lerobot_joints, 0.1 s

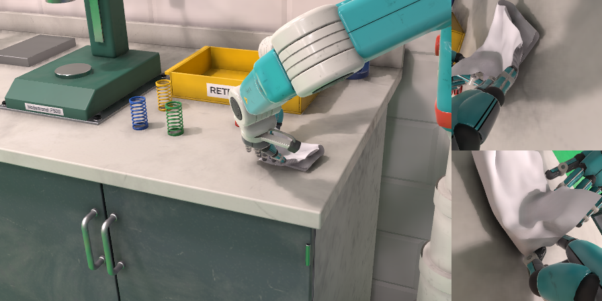R joints 61 16 -83 65 82 -55 -47, 350 -2 852, 0 -19 -98, 2 98 -19, 0, tips 21 55 58, 17 95 64, 3 27 42, -7 24 39, -14 25 36. L joints 76 50 -112 94 88 -31 -50, 324 145 856, 16 21 -96, -7 98 20, 19, tips 37 -69 49, 17 -94 63, 0 -100 68, -11 -97 63, -26 -82 55. Torso joints 429. Camera 6 912 1324, 39 -80 -45, -91 -42 -4
{"right_j1.pos": 60.6, "right_j2.pos": 16.1, "right_j3.pos": -82.7, "right_j4.pos": 64.5, "right_j5.pos": 81.8, "right_j6.pos": -55.5, "right_j7.pos": -47.2, "right_grip.pos": 0, "right_thumb_x.pos": 20.6, "right_thumb_y.pos": 54.7, "right_thumb_z.pos": 57.7, "right_index_x.pos": 16.7, "right_index_y.pos": 95.2, "right_index_z.pos": 63.6, "right_middle_x.pos": 3.3, "right_middle_y.pos": 26.6, "right_middle_z.pos": 42.1, "right_ring_x.pos": -6.8, "right_ring_y.pos": 24.5, "right_ring_z.pos": 38.7, "right_little_x.pos": -14.3, "right_little_y.pos": 24.8, "right_little_z.pos": 36.0, "left_j1.pos": 75.7, "left_j2.pos": 50.2, "left_j3.pos": -111.6, "left_j4.pos": 94.0, "left_j5.pos": 88.4, "left_j6.pos": -31.3, "left_j7.pos": -50.1, "left_grip.pos": 29, "left_thumb_x.pos": 36.9, "left_thumb_y.pos": -68.6, "left_thumb_z.pos": 48.9, "left_index_x.pos": 17.2, "left_index_y.pos": -94.4, "left_index_z.pos": 63.3, "left_middle_x.pos": -0.2, "left_middle_y.pos": -99.7, "left_middle_z.pos": 68.4, "left_ring_x.pos": -11.4, "left_ring_y.pos": -96.7, "left_ring_z.pos": 63.3, "left_little_x.pos": -26.4, "left_little_y.pos": -81.9, "left_little_z.pos": 55.4, "t1.pos": 429.2}

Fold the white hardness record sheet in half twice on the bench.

{"right_j1.pos": 60.8, "right_j2.pos": 15.6, "right_j3.pos": -83.3, "right_j4.pos": 64.1, "right_j5.pos": 81.0, "right_j6.pos": -55.7, "right_j7.pos": -46.5, "right_grip.pos": 0, "right_thumb_x.pos": 20.4, "right_thumb_y.pos": 54.4, "right_thumb_z.pos": 57.1, "right_index_x.pos": 16.8, "right_index_y.pos": 91.6, "right_index_z.pos": 66.8, "right_middle_x.pos": 3.3, "right_middle_y.pos": 26.8, "right_middle_z.pos": 41.7, "right_ring_x.pos": -6.1, "right_ring_y.pos": 24.2, "right_ring_z.pos": 39.2, "right_little_x.pos": -13.6, "right_little_y.pos": 24.0, "right_little_z.pos": 36.4, "left_j1.pos": 75.9, "left_j2.pos": 50.0, "left_j3.pos": -113.1, "left_j4.pos": 96.4, "left_j5.pos": 81.0, "left_j6.pos": -30.3, "left_j7.pos": -41.9, "left_grip.pos": 27, "left_thumb_x.pos": 36.7, "left_thumb_y.pos": -68.6, "left_thumb_z.pos": 49.1, "left_index_x.pos": 21.0, "left_index_y.pos": -95.3, "left_index_z.pos": 62.5, "left_middle_x.pos": 0.8, "left_middle_y.pos": -95.7, "left_middle_z.pos": 72.4, "left_ring_x.pos": -11.4, "left_ring_y.pos": -96.6, "left_ring_z.pos": 63.7, "left_little_x.pos": -26.7, "left_little_y.pos": -81.7, "left_little_z.pos": 56.0, "t1.pos": 428.7}
